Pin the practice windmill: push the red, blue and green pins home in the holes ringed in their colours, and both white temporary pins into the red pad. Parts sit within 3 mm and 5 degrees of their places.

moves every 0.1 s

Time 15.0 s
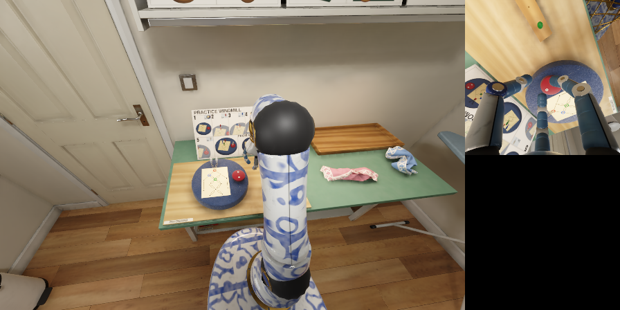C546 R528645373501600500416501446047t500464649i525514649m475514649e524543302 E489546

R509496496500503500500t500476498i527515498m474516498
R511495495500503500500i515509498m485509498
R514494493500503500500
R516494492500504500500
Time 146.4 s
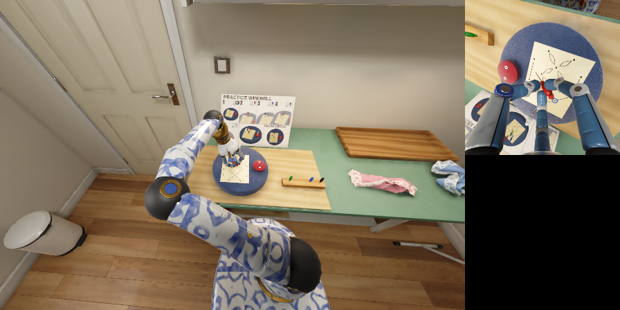C550 R508653364533594493411533531010t500488644i512505644m488506645e468587288 E500550

R502498506504501511500
R502499506504501511500
R502500506504501510500
R503499507504501511500
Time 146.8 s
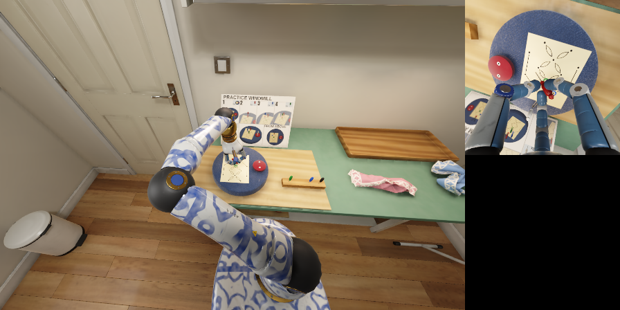C550 R508653367517598498407517534010t500488644i512505644m488506645e471580290 E500550

R503499507504501511500
R503499508504502511500
R503500508503502510500
R503500509503501510500
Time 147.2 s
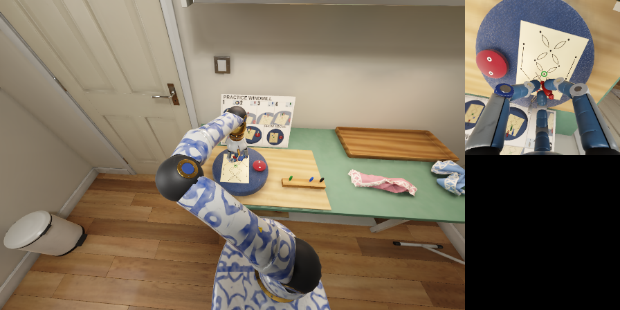C550 R509653371501600503407500537010t500488644i512505644m488506645e476575294 E500550

R503500509504501510500
R503499509504501511500
R502499509503501510500
R503499509503501510500
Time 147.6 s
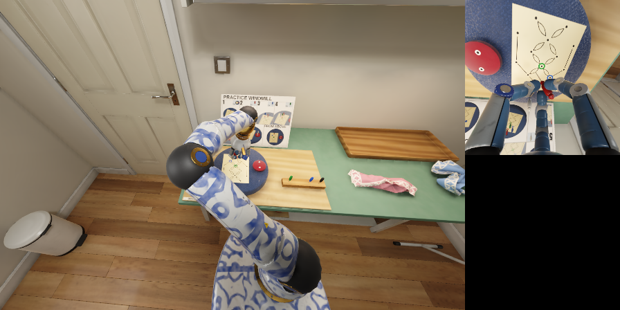C550 R509652375486599508409484538010t500488644i512505644m488506645e482570298 E500550

R503500508504501509500
R503500508503501509500
R503500508503501509500
R502500508503501508500
